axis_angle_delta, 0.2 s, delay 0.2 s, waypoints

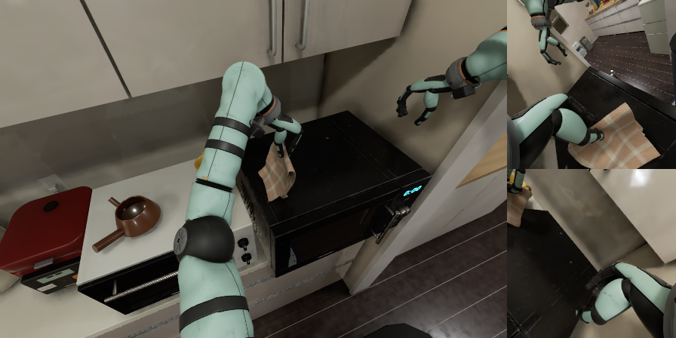R 470 -323 172, 0 0 -100, 100 9 0, 30, tips 13 18 104, 18 60 105, 3 60 105. L 521 -14 131, 1 9 -100, 7 99 9, 0, tips 12 -30 105, 18 -42 106, 3 -43 105. Camera 149 180 507, 67 -20 -71, -35 -93 -7

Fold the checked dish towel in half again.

right position: 0.1 -0.1 -0.1; rotation: 0.81 -0.04 0.58 0.1; thumb: 0.0 0.0 0.0; middle: 0.0 -0.1 0.0
left position: -0.3 -5.2 -4.9; rotation: -0.99 0.12 -0.11 1.5; gripper: 0.0; thumb: 0.1 -1.3 -0.4; index: 0.0 0.6 -0.2; middle: 0.1 0.2 -0.1
